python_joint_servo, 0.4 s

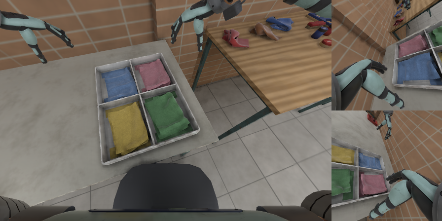R joints 107 62 -69 98 125 -72 20, 548 -66 232, 0 0 -100, 47 88 0, 81, tips 12 -8 104, 18 87 105, 3 87 105. L joints 87 102 -60 106 129 -69 15, 524 350 222, 1 0 -100, -86 51 0, 80, tips 13 7 104, 18 -86 105, 3 -86 105. Torso joints 160. Base. Head 0 49. Camera 190 1 452, 46 0 -89, 0 -100 0
right.servo_j([1.864, 1.075, -1.199, 1.704, 2.182, -1.262, 0.345])
right.gripper.move(0.081)
right.move_thumb(0.012, -0.008, 0.104)
right.move_index(0.018, 0.087, 0.105)
right.move_middle(0.003, 0.087, 0.105)
left.servo_j([1.512, 1.783, -1.047, 1.850, 2.243, -1.205, 0.261])
left.gripper.move(0.080)
left.move_thumb(0.013, 0.007, 0.104)
left.move_index(0.018, -0.086, 0.105)
left.move_middle(0.003, -0.086, 0.105)
torso.move(0.160)
base.move(0.000, 0.000, 0.000)
head.move(0.000, 0.849)

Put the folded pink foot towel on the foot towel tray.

right.servo_j([1.873, 1.092, -1.206, 1.721, 2.168, -1.260, 0.386])
right.move_thumb(0.013, -0.010, 0.104)
right.move_index(0.018, 0.089, 0.105)
right.move_middle(0.003, 0.090, 0.105)
left.servo_j([1.496, 1.827, -1.045, 1.847, 2.282, -1.209, 0.229])
left.gripper.move(0.081)
left.move_thumb(0.013, 0.010, 0.104)
left.move_index(0.018, -0.089, 0.104)
left.move_middle(0.003, -0.089, 0.105)
